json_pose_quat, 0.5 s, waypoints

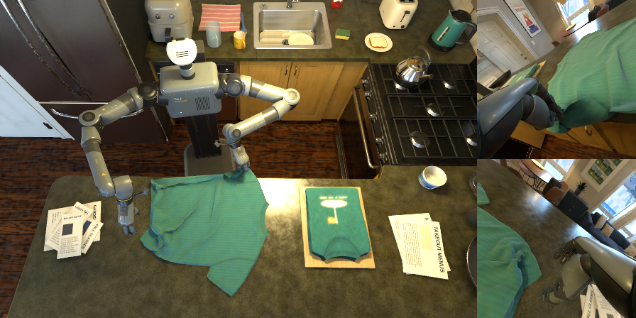R 671 -319 160, -1 1 -100, 97 -25 -1, 67, tips 17 5 124, 27 88 125, 6 88 125, -13 41 67. L 425 199 57, 17 0 -98, -89 -42 -16, 0, tips 11 -48 120, 22 -35 118, 6 -63 126, -13 -48 119. Base. Camera 1079 116 1459, -45 5 -89, 14 99 -1
{"right": {"position": [0.671, -0.319, 0.160], "rotation": [0.007, -0.791, -0.612, 0.002], "gripper": 0.067, "thumb": [0.017, 0.005, 0.124], "index": [0.027, 0.088, 0.125], "middle": [0.006, 0.088, 0.125], "ring": [-0.013, 0.041, 0.067]}, "left": {"position": [0.425, 0.199, 0.057], "rotation": [0.046, -0.839, 0.537, -0.073], "gripper": 0.000, "thumb": [0.011, -0.048, 0.120], "index": [0.022, -0.035, 0.118], "middle": [0.006, -0.063, 0.126], "ring": [-0.013, -0.048, 0.119]}, "base": [0.000, 0.000, 0.000]}

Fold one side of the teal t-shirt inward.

{"right": {"position": [0.711, -0.319, 0.085], "rotation": [0.006, -0.746, -0.666, 0.002], "gripper": 0.068, "thumb": [0.017, 0.004, 0.124], "index": [0.027, 0.089, 0.125], "middle": [0.006, 0.089, 0.125]}, "left": {"thumb": [0.021, -0.077, 0.102], "index": [0.022, -0.025, 0.112], "middle": [0.006, -0.046, 0.119], "ring": [-0.013, -0.048, 0.118]}}
